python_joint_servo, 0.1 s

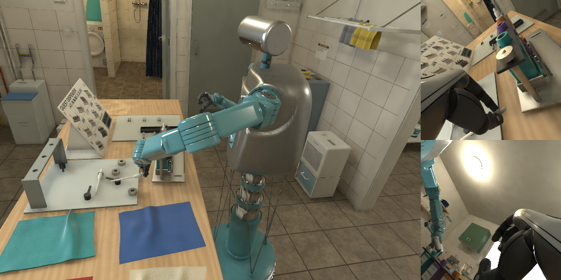R joints -13 13 23 119 121 -74 -76, 332 -189 204, 40 84 -37, 16 33 93, 22, tips 17 21 106, 17 72 108, 6 44 74. L joints 102 58 -133 97 -40 19 122, 471 252 73, 1 -13 -99, -58 81 -11, 0, tips 15 -36 124, 16 -56 126, 7 -45 63. Torso joints 391. Base. Camera 143 1079 740, 7 -87 -49, -99 -13 8
right.servo_j([-0.228, 0.235, 0.400, 2.077, 2.109, -1.288, -1.332])
right.gripper.move(0.022)
right.move_thumb(0.017, 0.021, 0.106)
right.move_index(0.017, 0.072, 0.108)
right.move_middle(0.006, 0.044, 0.074)
left.servo_j([1.789, 1.005, -2.318, 1.692, -0.700, 0.340, 2.127])
left.gripper.move(0.000)
left.move_thumb(0.015, -0.036, 0.124)
left.move_index(0.016, -0.056, 0.126)
left.move_middle(0.007, -0.045, 0.063)
torso.move(0.391)
base.move(0.000, 0.000, 0.000)

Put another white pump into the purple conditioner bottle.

right.servo_j([-0.227, 0.235, 0.400, 2.076, 2.108, -1.288, -1.332])
right.move_index(0.017, 0.073, 0.108)
left.servo_j([1.820, 1.035, -2.250, 1.686, -0.775, 0.447, 2.234])
left.move_thumb(0.017, -0.051, 0.118)
left.move_index(0.019, -0.041, 0.119)
left.move_middle(0.006, -0.045, 0.063)
